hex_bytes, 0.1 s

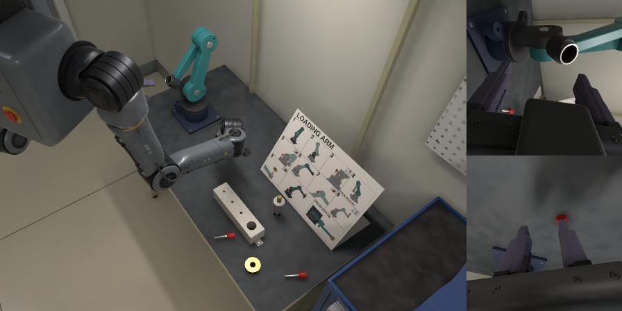R -36 1174 955, -14 94 31, -53 20 -82, 38. L -339 1044 1147, 83 31 46, 38 -92 -7, 88. Base. Camera 1264, 0 79 62, 100 0 0

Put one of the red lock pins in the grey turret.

7C385D8587DF7C179098880D81382F7607EF76B105800800800
